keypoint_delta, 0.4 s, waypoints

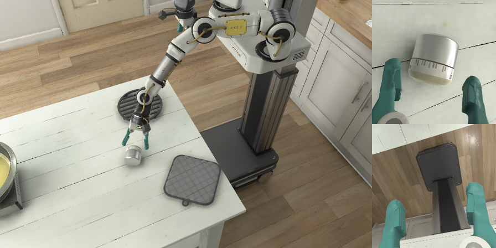R -2 774 1078, 0 100 0, -42 0 91, 72. L -189 1024 731, -23 79 -56, -97 -25 3, 72. Camera 1092, 0 78 63, 100 0 0

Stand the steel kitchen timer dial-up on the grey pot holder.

R500500499 L495531476494498504494500499
